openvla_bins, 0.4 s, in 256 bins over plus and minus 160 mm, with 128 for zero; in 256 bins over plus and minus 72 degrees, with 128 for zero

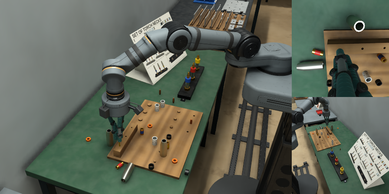R -106 157 1158, 0 82 58, -37 -54 76, 7. Base. Camera 892, 0 -82 -58

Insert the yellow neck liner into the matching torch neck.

129 79 95 128 128 128 0 128 128 128
